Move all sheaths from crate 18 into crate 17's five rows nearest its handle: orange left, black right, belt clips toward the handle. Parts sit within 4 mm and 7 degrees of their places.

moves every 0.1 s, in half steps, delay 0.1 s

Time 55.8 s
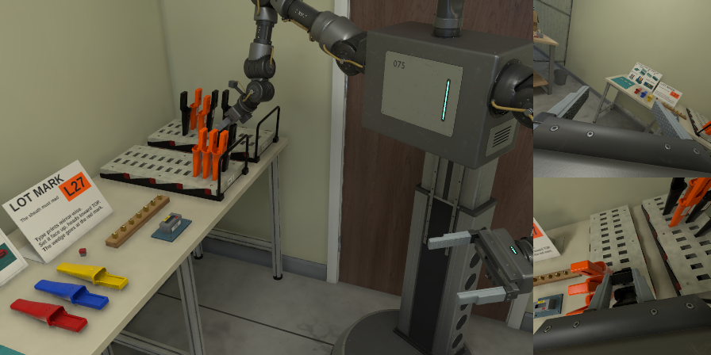C528 R458660642433567530541500591035e506549648 L573630404401507492491484598110e688656437

hold
hold
hold
hold
R500488500
R498466501
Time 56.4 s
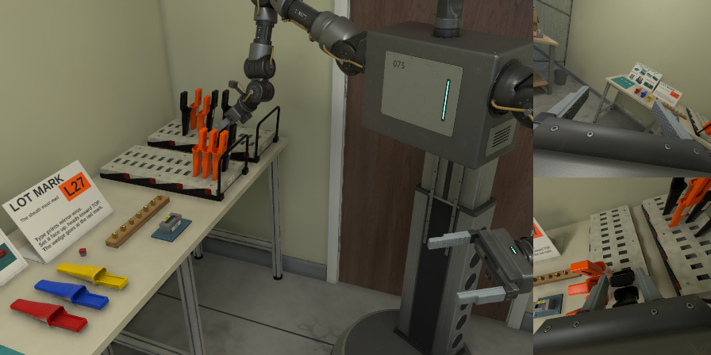C528 R458660642432567530541500591049e506549648 L573630404401507492491484598110e688656437

R496440501
R497424499e516418459
R498426501e518420458
R498442501
R498468501
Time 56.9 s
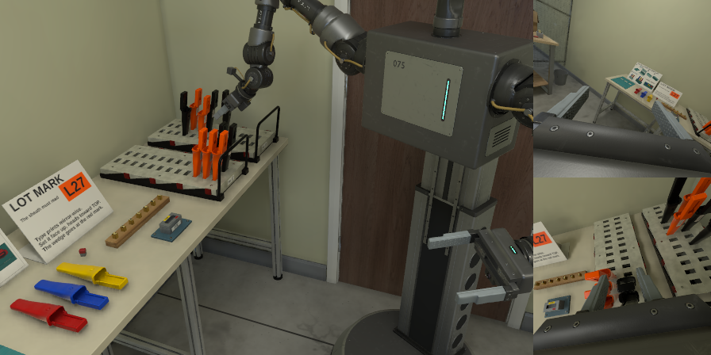C528 R458645642432567530541500591049e510532640 L573630404401507492491484598110e688656437

R498488501
R498498501
hold
hold
B501500499
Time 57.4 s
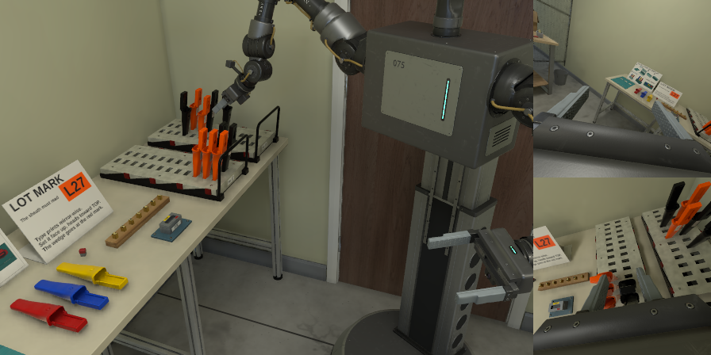C528 R457642642433567530541500591049e511530639 L573630404401507492491484598110e688656437

B507500493
B518500481
R498502501 B532499466
L490504496 B544498453
R493504499 L488504496 B554497442
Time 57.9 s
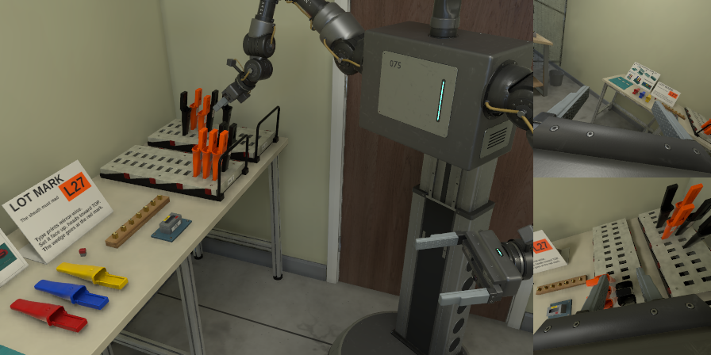C528 R458641646434567533545500589049e510530640 L562630403400507497496484599110e678656430

L491502499 B562496436
L494500502 B566496432
B567496432
B565496432
R501500502 B560496437
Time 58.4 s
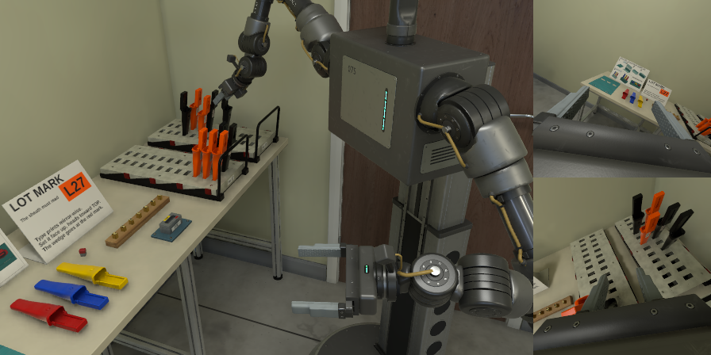C528 R458642664443567547564500577049e509530647 L504630404402507519518484597110e624656404

B553497445
B544498457
R503500501 L506498500 B531499470
B517499483
R504496499
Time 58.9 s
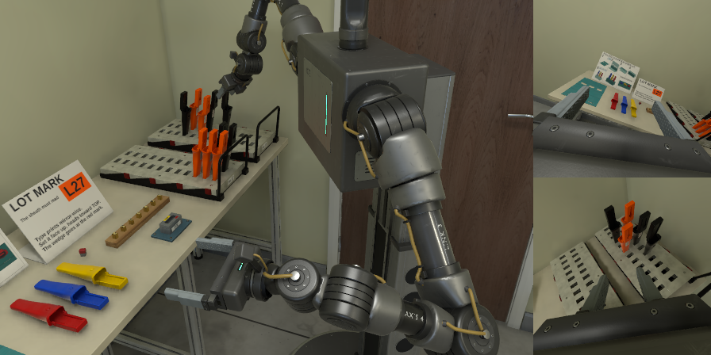C528 R460642678453568557577500564049e508530652 L459630414407507537535483592110e578656392

R506496498 L513496499
hold
hold
hold
R493504520498508501495
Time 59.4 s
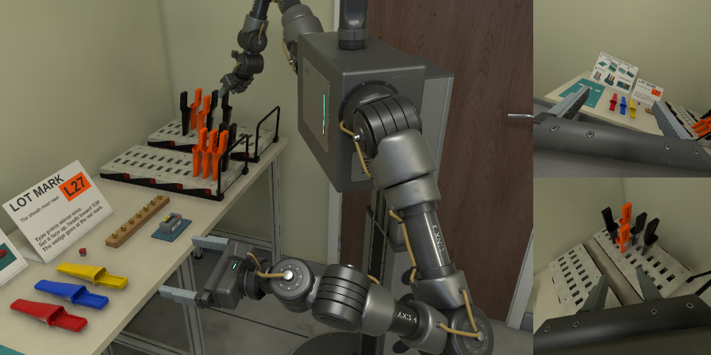C528 R462642678453567557577500564049e508530652 L459630414407507537536484592110e576656392

R496504545497518503500
R496504577497542508500
R494508597494562513495
R490510614495580515500
R490512618495586515500e422552495
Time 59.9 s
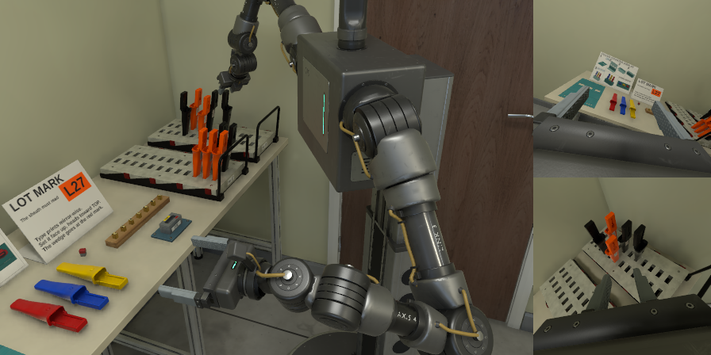C528 R460643694468567567593507537039e495534650 L458630414407507537536484592110e576656392

R493514617497588514500e432566502
R497516611496584512500e441578509
R501520592497572510500
R501522571499556507500
R501524545500534504500
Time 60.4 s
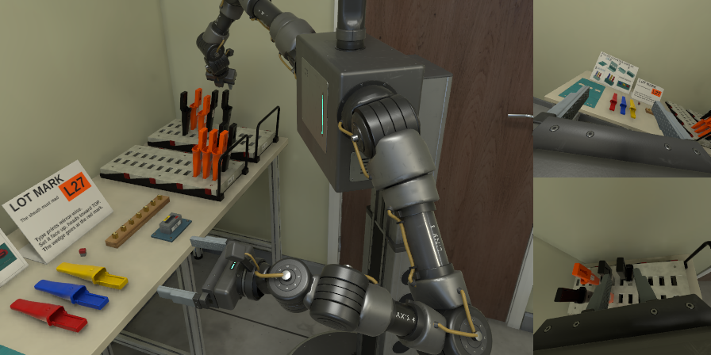C528 R458648720510568572594518471039e482552651 L458630414407507537536484592110e576656392

R499520529501518502500
hold
hold
hold
R500500500
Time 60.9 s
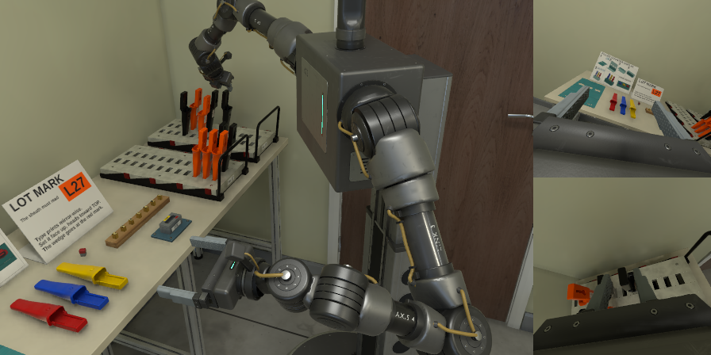C528 R458651725517568571590519460039e479558652 L458630414408507537536484592110e576656392

hold
R500510504
R501524508
R501536513
R500540515
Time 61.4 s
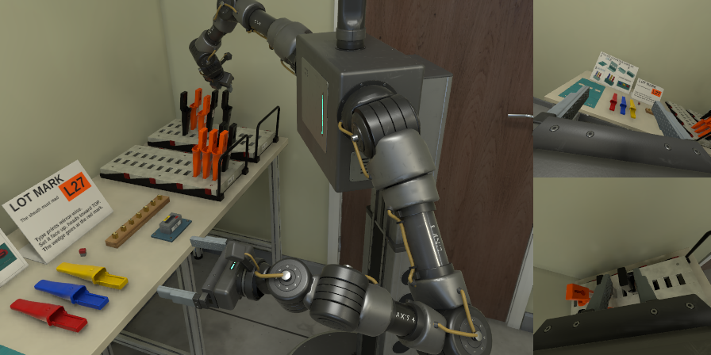C528 R458654726517568571590519460039e478561652 L458630414408507537536484592110e576656392

R499532513500500500461
R500516506
hold
hold
hold
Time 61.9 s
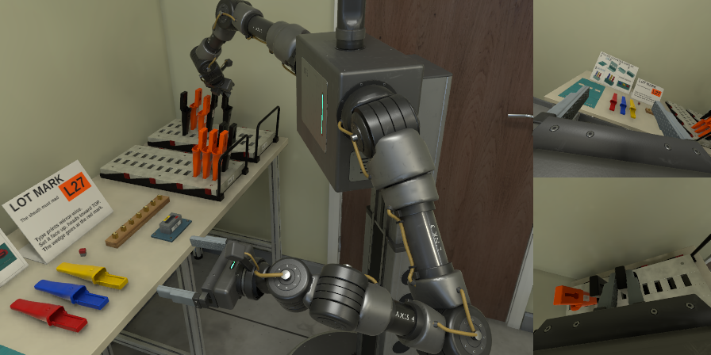C528 R457659729517568571590519460015e477565653 L458630414408507537536484592110e576656392

hold
R504488499
R506470498
R509448494
R511436491
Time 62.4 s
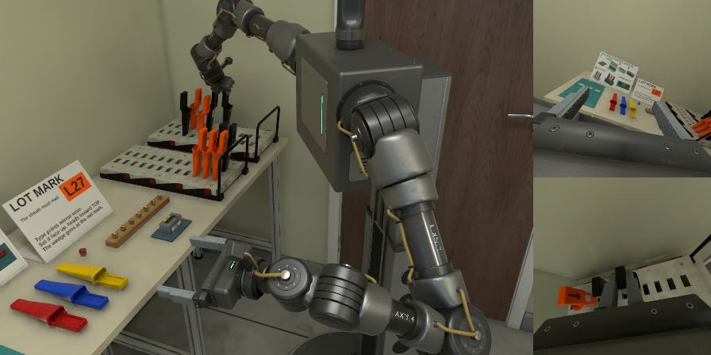C528 R458654728517568571590519460014e479561653 L458630415408507537536484592110e576656392

R509438479502492499500
R502450462504482499500e523432488
R491468445507462497500e524430486
R483482431510440494500e529434486
R481494421512422493500e538442493
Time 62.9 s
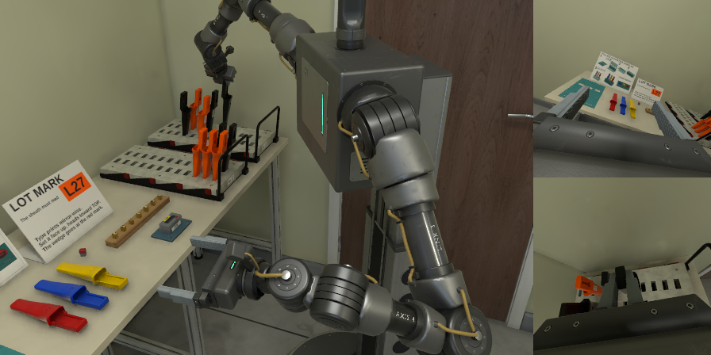C528 R458644720505566575595519477014e484548651 L458630414407507537536484592110e576656392

R481500415514412492500e544450497
R482500417515412494500e550460506
R485502424513420495500e555474512
R488502432511426496500e558490522
R489502435511430496500
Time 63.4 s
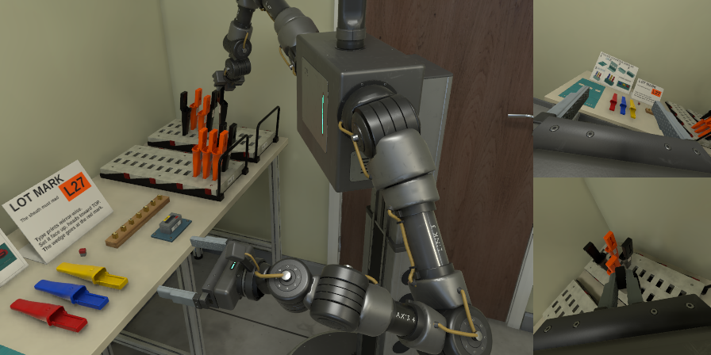C528 R454644701457558569589512545014e495537651 L458630414408507537536484592110e576656392

R489500435511428496500
R488500434513426495500
R487500430516418496500
R488500421516410496500
R488500416516404496500
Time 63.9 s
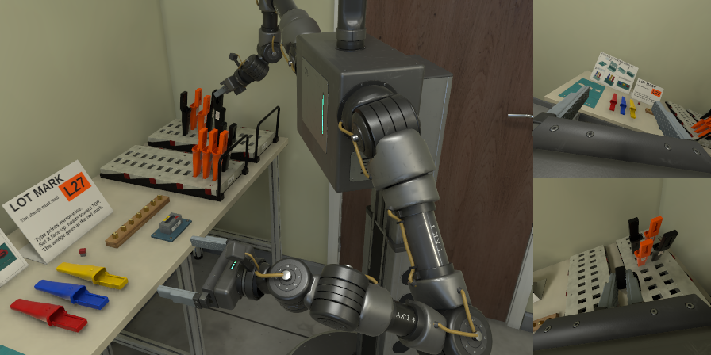C528 R452644682424556533539499592014e509543660 L458630414408507537536484592110e576656392

R492502415517402493500e499516507
R492502417517402493500
R494504421517404493500
R495502422515404494500
R498504425514404492500
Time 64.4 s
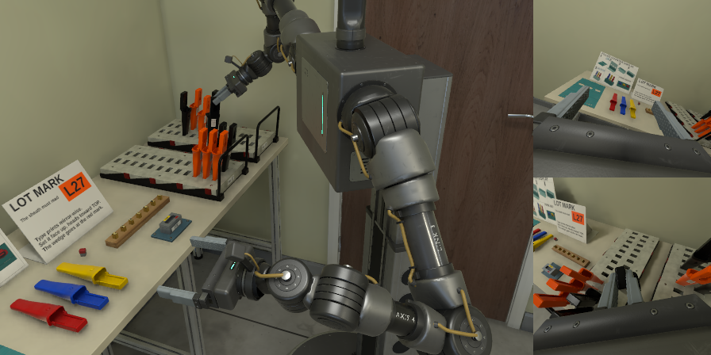C528 R451645662423559476461486591014e507544661 L458630414408507537536484592110e576656392

R496502432514408492500e455500486
R496504437514414492500
R494508442512428493500
R492514449509444494500
R495518465506466498500
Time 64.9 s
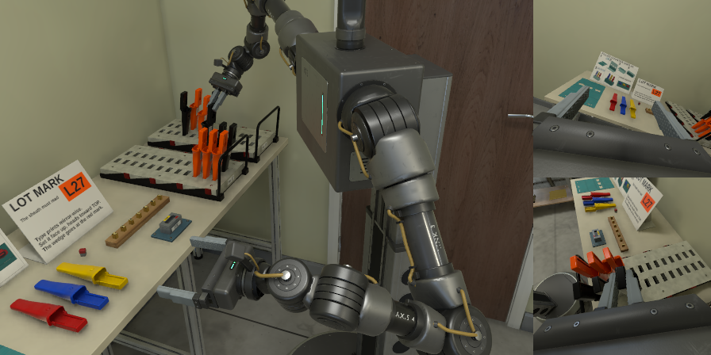C528 R450646648452567443416482550014e499544657 L458630414407507537536484592110e576656392

R499520481504482499500
R501514493
hold
hold
R499500498500500500505
R500504496501500502500
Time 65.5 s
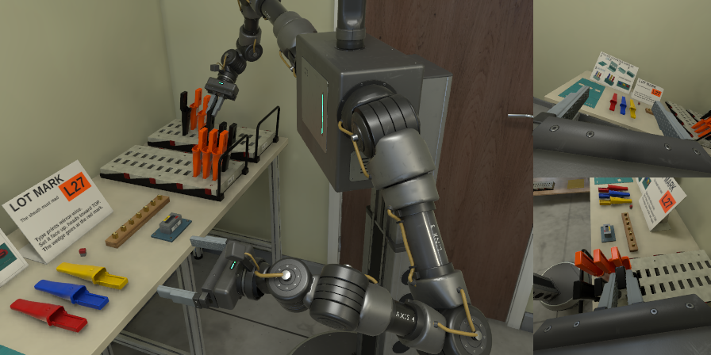C528 R449649644460569439410482539014e494546656 L458630414408507537536484592110e576656392

R504512494
R510516494501502502500
R515518494
R509518496
R502520499
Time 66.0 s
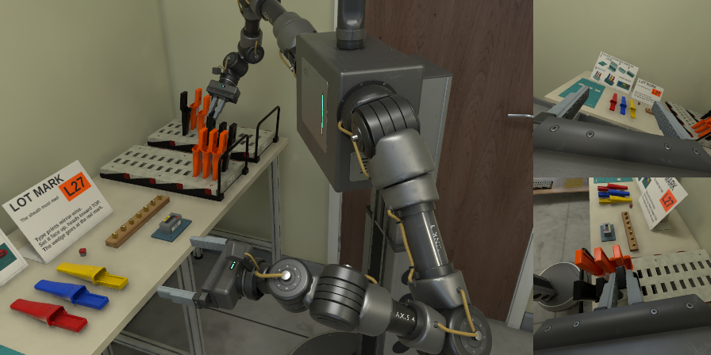C528 R451652643458568440410481540015e494548657 L458630414408507537536484592110e576656392

R493524503
R489530504
R491532504
R493526505
R497516503
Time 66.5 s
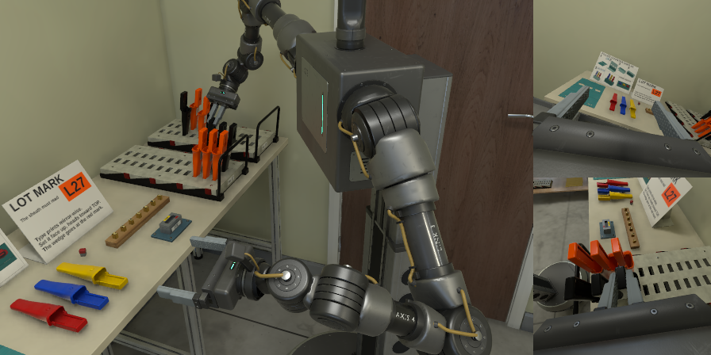C528 R450659643459568440410482540015e494555660 L458630414408507537536484592110e576656392

hold
hold
hold
R497498499501500502510
hold
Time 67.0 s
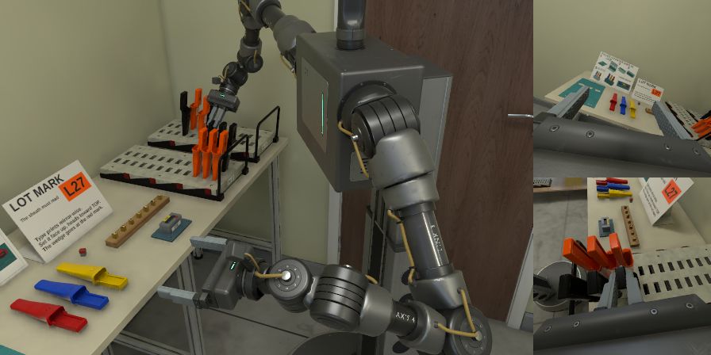C528 R449660644459569440410481540015e495555660 L458630414408507537536484592110e576656392

hold
R500500500
R503498501500500500500
R506482504
R513462510
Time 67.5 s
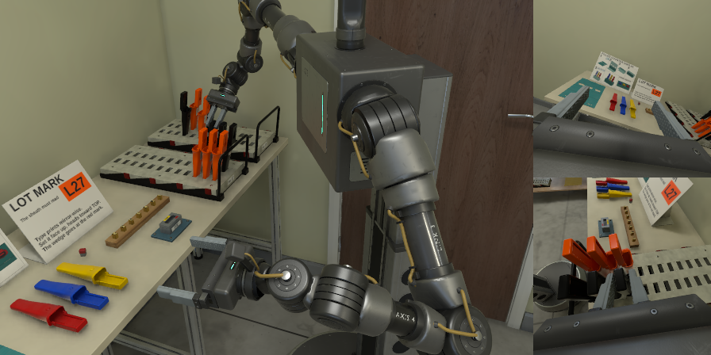C528 R450659644459568440410481540025e495554660 L458630414408507537536484592110e576656392

R516444519500502500500e503460486
R518438529500508500528
R508446551496526501500
R496464575494546502500
R484484604492566501500
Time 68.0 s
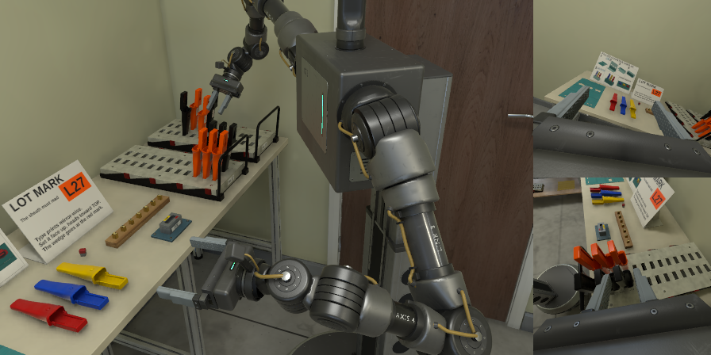C528 R452647651452568444415481550046e497546658 L458630414408507537536483592110e576656392

R478498621490580502500
R475504631488588503500
R476504633488590503500e527512513
R476504633489592500500
R480504631488590498500
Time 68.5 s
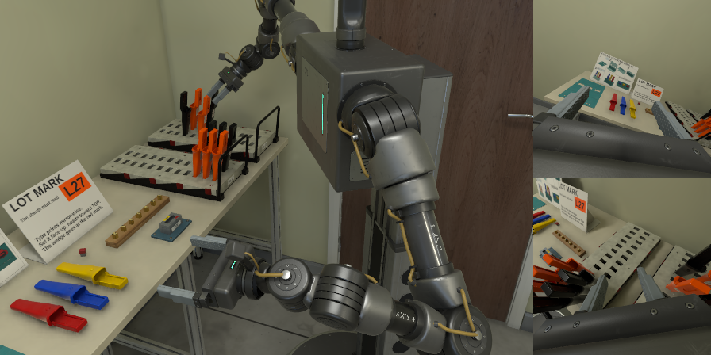C528 R446646682425564482467488593053e509549663 L458630414408507537536484592110e576656392

R482508628487588499500
R484510621487582501500
R485516603489568500500
R485518581491552499500
R487520553496532500500
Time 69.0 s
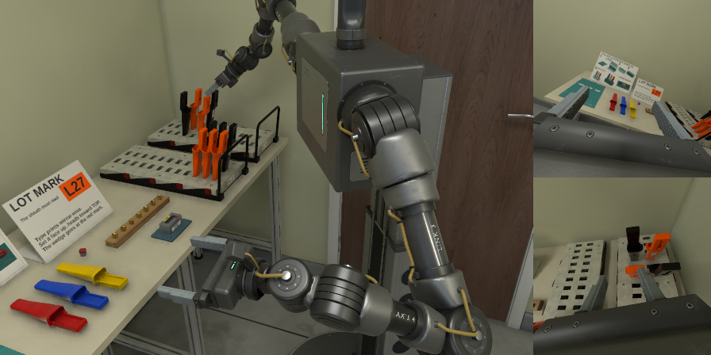C528 R442649710428565524530499595053e510551664 L458630414408507537536484592110e576656392

R489518530498516501500
R494514513500506500500
R500506504
hold
hold
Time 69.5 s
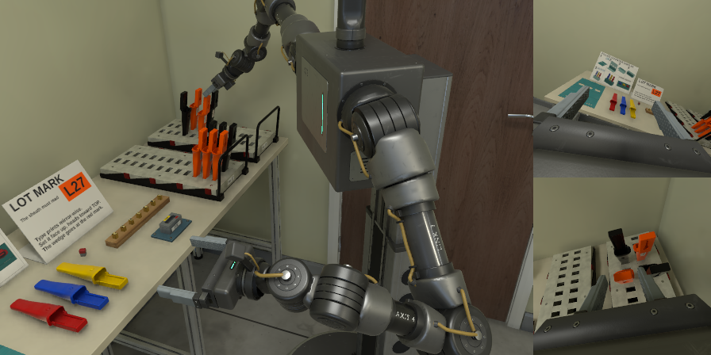C528 R440652716431565531541500591053e509555665 L458630414408507537536484592110e576656392

hold
hold
R493514503
R485530506
R481542507
R482536509501500497460
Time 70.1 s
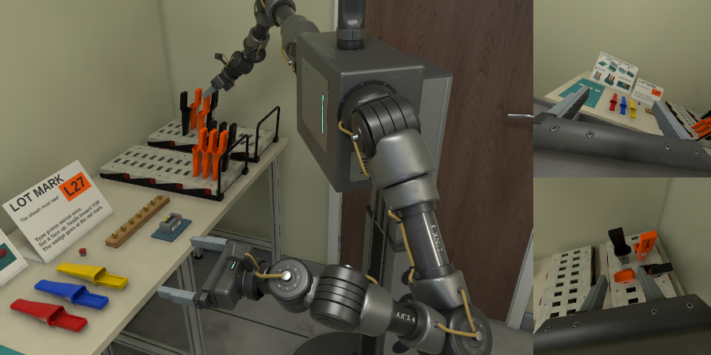C528 R438656716431565531541500591053e509560667 L458630414408507537536484592110e576656392

R490524506499500498460
R496508501500500500460
R502500499501500502464
R501496497
R503480497
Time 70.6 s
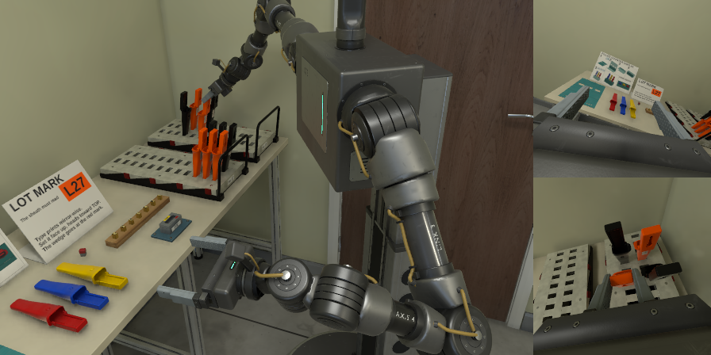C528 R437660717431565531541500591035e509564668 L458630414408507537536484592110e576656392

R507460495
R510440494
R512434487500500500500
R509442468e492434475
R503458443
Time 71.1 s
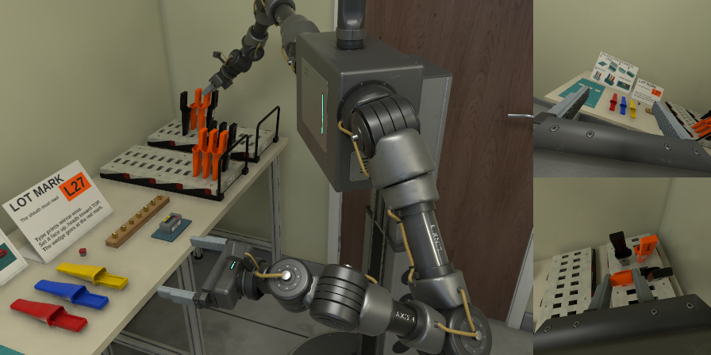C528 R438650716431565531541500591035e509554665 L458630414407507537536484592110e576656392

R494478410
R488490384
R487496367
R487498361e482466477
R486500363e476474477
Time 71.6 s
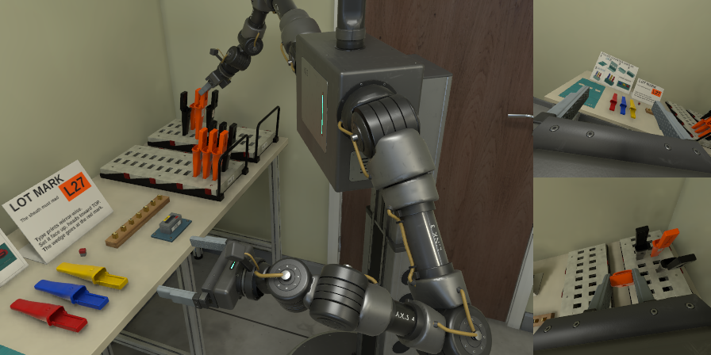C528 R437644690431565531541500591035e506539658 L458630414407507537536484592110e576656392

R485502362
R486502363
R486500363499498498500e457492479
R487500365e435492466
R486500374e413488449
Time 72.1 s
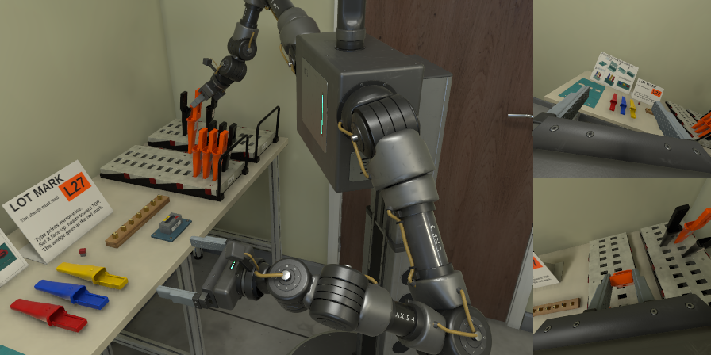C528 R434644656431566531541499591035e496536652 L458630414407507537536484592110e576656392

R488506390
R489512414
R493520445
R497522471
R501516491
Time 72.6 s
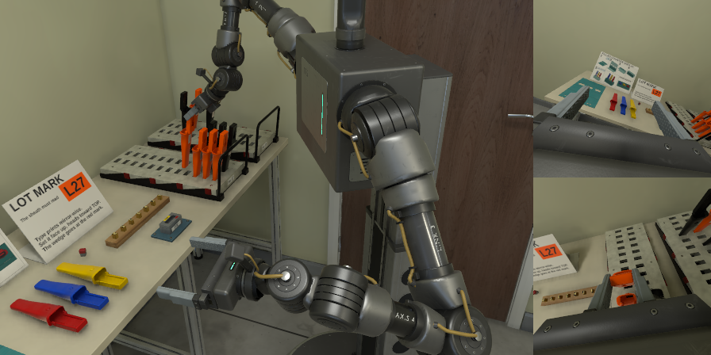C528 R432647634431566531540499592035e477537639 L458630414407507537536483592110e576656392

R499506498498500501500
hold
R500498500
hold
hold
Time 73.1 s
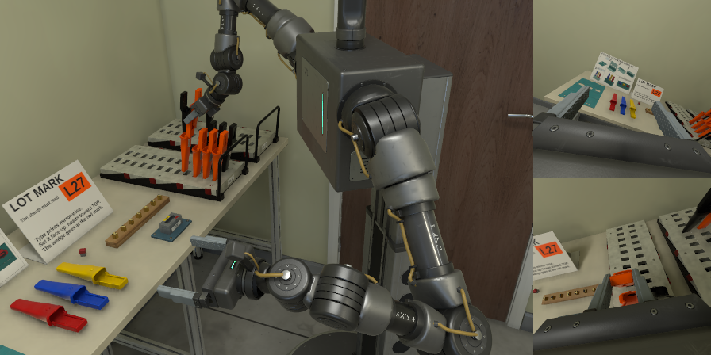C528 R432648634431566530540500592035e477538640 L458630414408507537536484592110e576656392

R504506500500500500505
R506512500
R511518496
R513518495
R509518496
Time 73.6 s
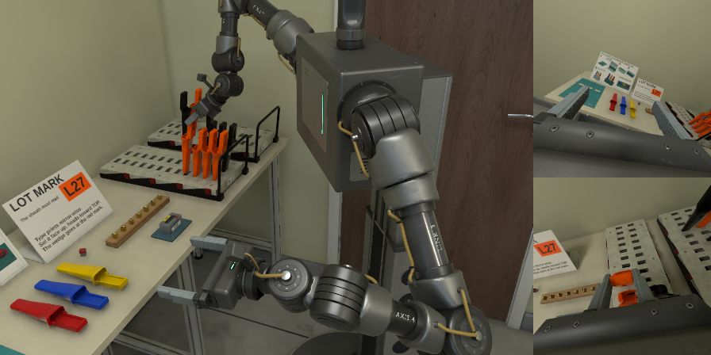C528 R433650634431566530540500591035e477541642 L458630414408507537536484592110e576656392

R500518500
R494524502
R491530504499500498500
R491532504e486530503
R493526503e491530504
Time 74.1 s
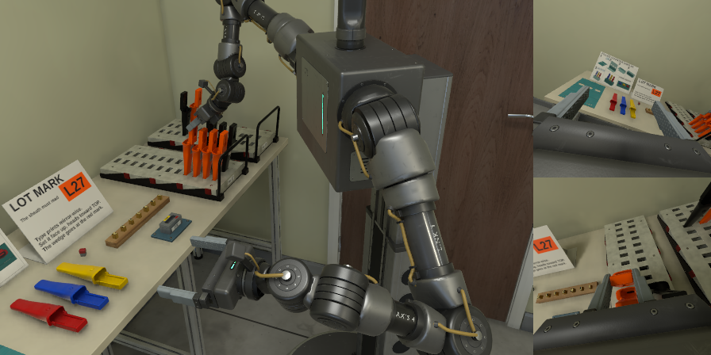C528 R433656634431566530540500591035e477548647 L458630414408507537536484592110e576656392

R496516501e496518506
Re502510506
hold
hold
hold
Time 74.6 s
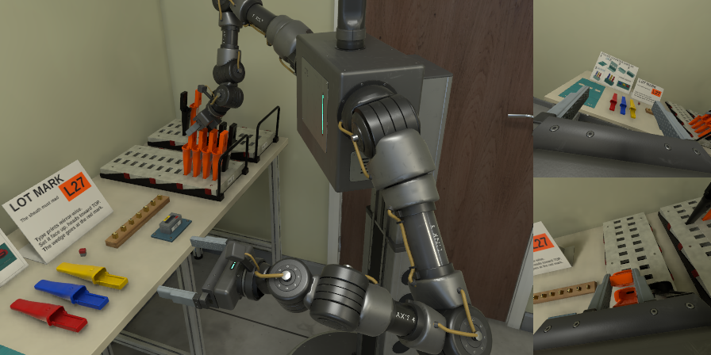C528 R432660634431566530540500591035e476552647 L458630414408507537536484592110e576656392

hold
hold
R499500498
hold
hold
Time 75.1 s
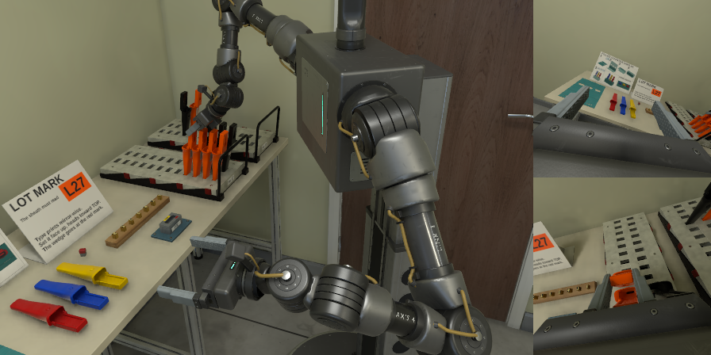C528 R432660634432566530540500591035e476552647 L458630414408507537536484592110e576656392

hold
R499500498500500500514
hold
hold
hold
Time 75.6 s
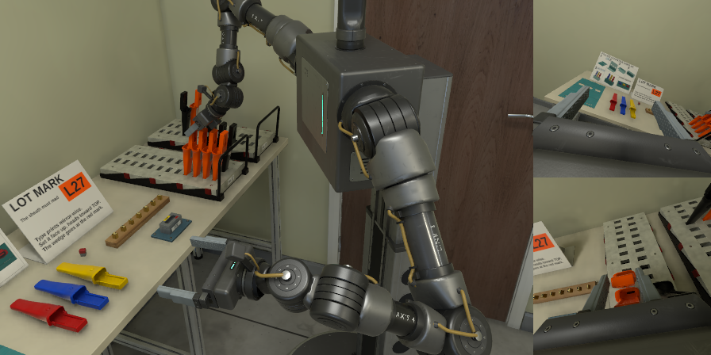C528 R432660634432566530540500591049e475551646 L458630414408507537536484592110e576656392

R500496500
R498480501
R499460503
R499440509
R503434523500500500504
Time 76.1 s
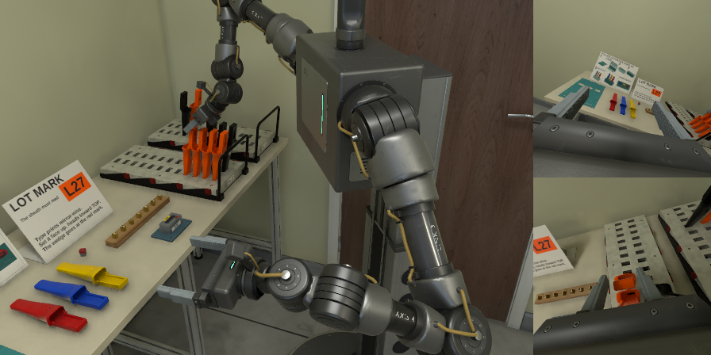C528 R432653634431566530540500592049e477544643 L458630414408507537536484592110e576656392

R508444553e580450526
R516466582e604478555
R521488612e612502565
R523500627e597510554
R524504630e575510537
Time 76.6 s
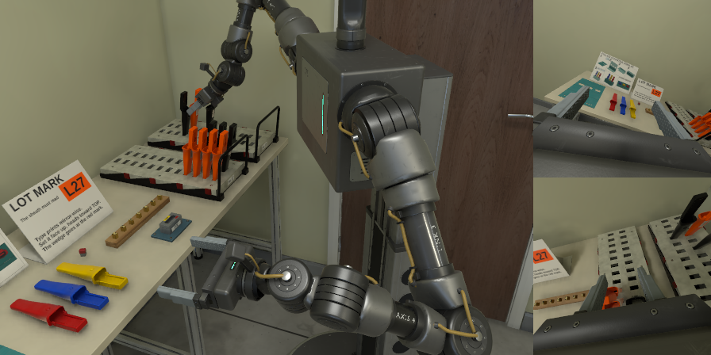C528 R435645652432566530540500592053e495537652 L458630414408507537536484592110e576656392

R524502630e553508524
R526502630e537510517
R527502631503500501500e526514516
R526504634e519522516
R526506634e516528519
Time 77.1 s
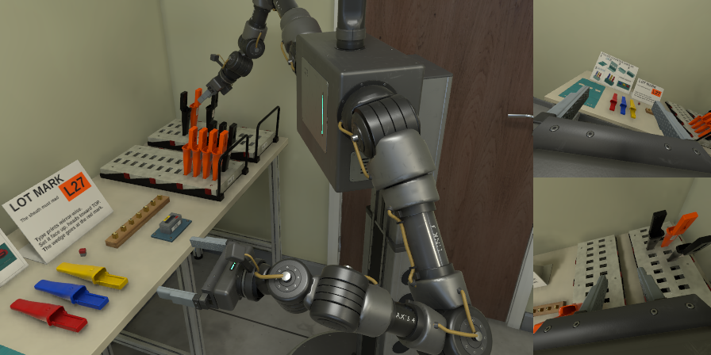C528 R440646684431566530540500592053e508539658 L458630414408507537536483592110e576656392

R525504632501502502500e515534520
R527504631
R525506626
R522506618
R515514602
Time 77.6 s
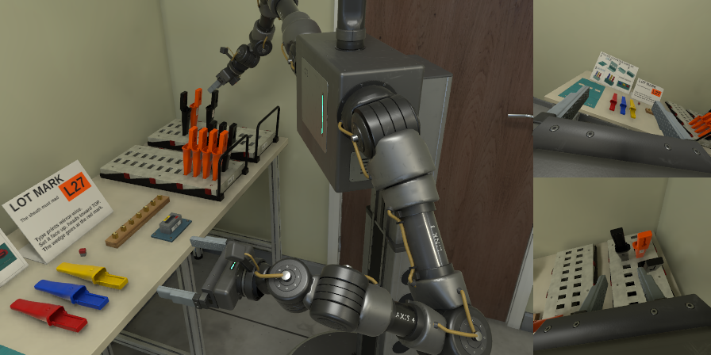C528 R447648719431566530540500592053e512552665 L458630414408507537536484592110e576656392

R507518581
R499520552
R497518529
hold
R499504503
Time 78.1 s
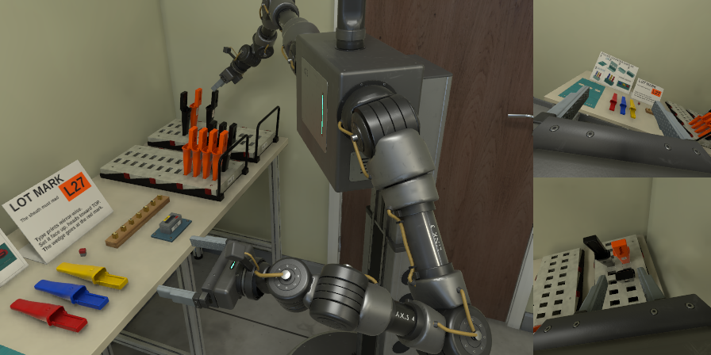C528 R447652731431566530540500592053e513562668 L458630414408507537536484592110e576656392

hold
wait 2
R493514503
R485530506
R482540509
R484538509500500500460
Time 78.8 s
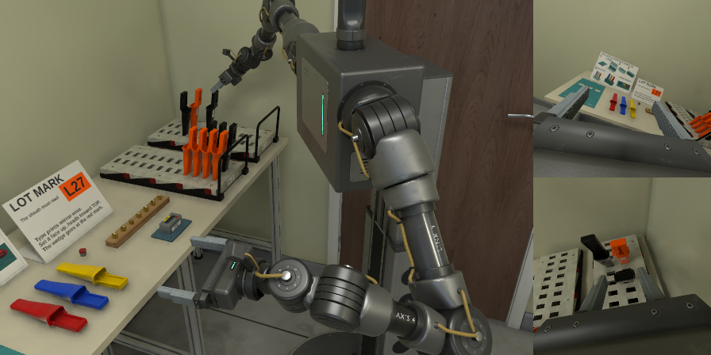C528 R445656732431565531540500591053e513568669 L458630414408507537536484592110e576656392

R489524504500500500460
R496508501500500500460
R500498500500500500463
R502494499
R503480497
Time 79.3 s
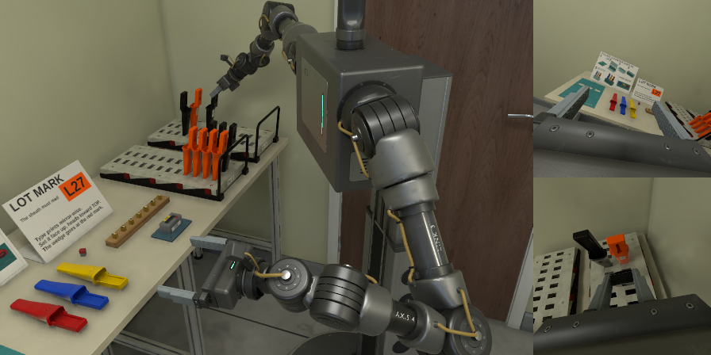C528 R443660733431565531540500591035e513572670 L458630414408507537536484592110e576656392

R507460497
R510442494
R512436487
R508442467
R503456443
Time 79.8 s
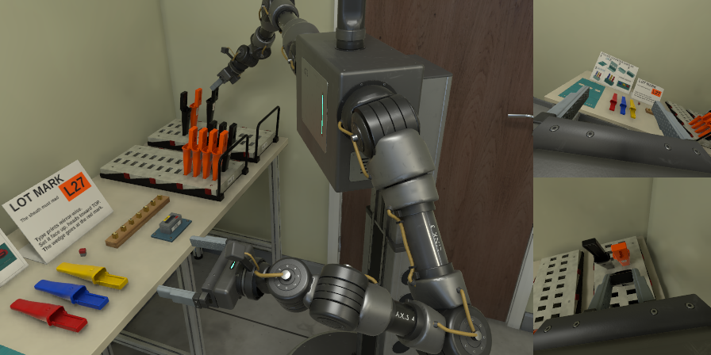C528 R445650732431565531541500591035e513562668 L458630414407507537536484592110e576656392

R494476410
R490490383e486430471
R487498365
R486500363
R485500362
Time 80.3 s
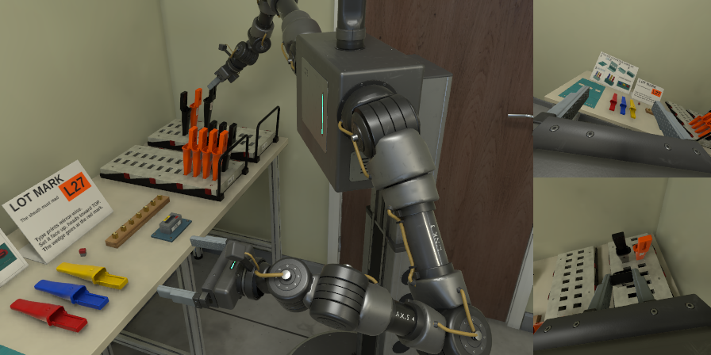C528 R444644709431565531541500591035e511545662 L458630414407507537536484592110e576656392

R485500362
R486500363e482474481
R486502363e476482484
R487502365e472490485
R488502373
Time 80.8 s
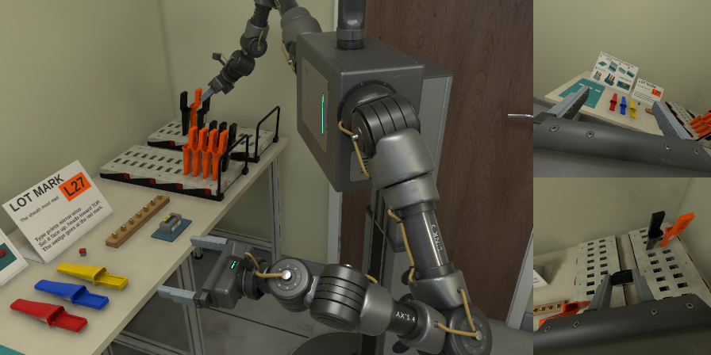C528 R441644672431565531541499591035e506537656 L458630414407507537536484592110e576656392

R489506392
R492512415
R493520445
R495522472
R498514490
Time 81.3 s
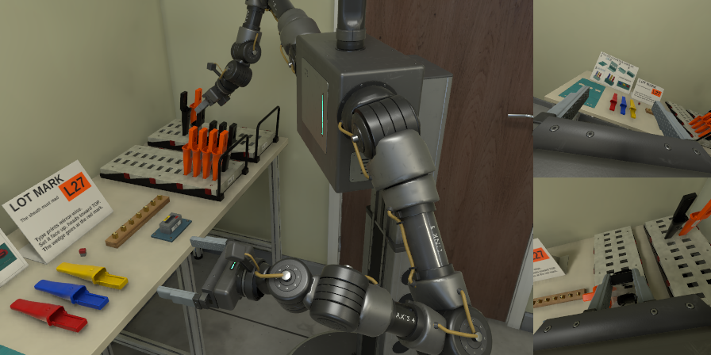C528 R439647651431565531541500591035e501541656 L458630414407507537536484592110e576656392

R499506498
hold
hold
hold
R504506499499500498505
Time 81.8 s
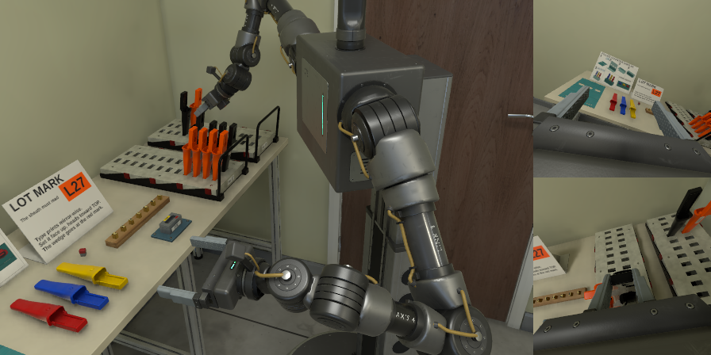C528 R439648650431566530540500592035e501543657 L458630414408507537536484592110e576656392

R509512496
R513518495500500500500
R515520494
R509518496
R500518500
